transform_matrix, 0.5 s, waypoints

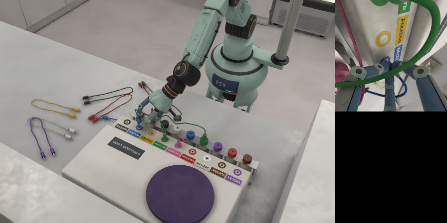R 678 -109 145, 55 -44 -71, 57 -43 70, 10, tips 0 -13 146, 12 4 147, -12 4 147. Base. Camera 1360 392 1027, -62 -35 -70, -50 86 1
matrix: 0.611 0.571 0.548 0.678 0.791 -0.430 -0.435 -0.109 -0.013 0.699 -0.715 0.145; gripper: 0.010; thumb: 0.000 -0.013 0.146; index: 0.012 0.004 0.147; middle: -0.012 0.004 0.147
base: 0.000 0.000 0.000

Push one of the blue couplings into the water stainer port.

matrix: 0.611 0.571 0.548 0.679 0.792 -0.429 -0.435 -0.108 -0.013 0.700 -0.714 0.140; gripper: 0.000; index: 0.001 0.002 0.142; middle: -0.001 0.002 0.142
